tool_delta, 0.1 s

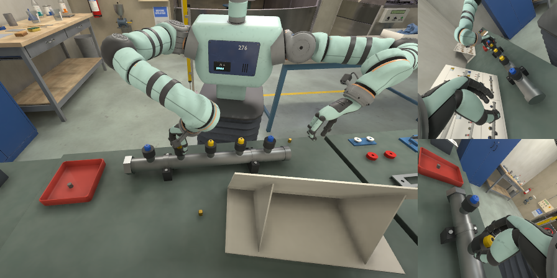R -92 421 442, 0 100 0, -66 0 75, 29, tips 14 19 104, 21 61 105, 5 61 105. L 312 338 415, 0 100 0, 94 0 33, 25, tips 13 -21 105, 20 -58 106, 6 -58 106. Base. Camera 528, 0 65 76, 100 0 0

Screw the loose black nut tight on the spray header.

R500502500500500554485t503531487i497482495m500483493 L500500500500500500499t500500500
